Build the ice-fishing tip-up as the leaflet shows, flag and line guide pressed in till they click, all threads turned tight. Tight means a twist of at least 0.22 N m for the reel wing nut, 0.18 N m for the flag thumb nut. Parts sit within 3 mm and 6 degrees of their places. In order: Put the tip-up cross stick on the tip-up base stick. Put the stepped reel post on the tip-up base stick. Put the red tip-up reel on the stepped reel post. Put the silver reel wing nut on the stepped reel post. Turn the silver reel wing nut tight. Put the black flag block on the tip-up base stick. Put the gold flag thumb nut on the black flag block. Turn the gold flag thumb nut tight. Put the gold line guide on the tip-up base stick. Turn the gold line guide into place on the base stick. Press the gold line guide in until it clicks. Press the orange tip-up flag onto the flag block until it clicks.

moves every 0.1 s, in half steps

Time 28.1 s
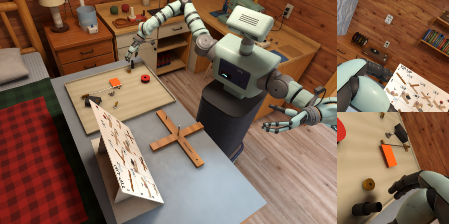C548 R454711552481597515438500422056t512505605i520574606m506574605e534642600 L591636371414524545546498589080t513510603i518411604m503411605e694670396

hold
Rt500505500i500495500m500494500
R502502500t500511500i500490500m500489500
R502508500t500512500i500489500m500489500
R504514498t501509499i499496499m500496499
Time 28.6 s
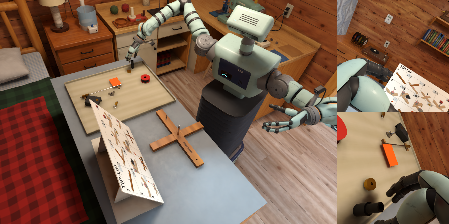C548 R454713552481597515438500422037t512515605i520564606m506563605e533642600 L591636371414524545546498589080t513510603i518411604m503411605e694670396

R504518498t500499500i500498500m500499500
R504522498t500499500i500499500m500499500
R504526498t501513498i500492499m499492499
R504530498t500502500i500498500m500499500
R502528500t500508499i500496500m500496500
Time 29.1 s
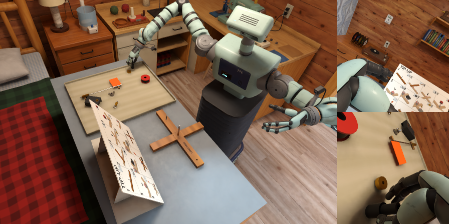C548 R455720551481597515438500422026t513521604i520560605m505560605e530642599 L591636371414524545546498589080t513510603i518411604m503411605e694670396

R502520500t499495501i500502501m500503501
R502512502e492508500
Ri500502500
Rt500498500m500501500
hold
R502496500
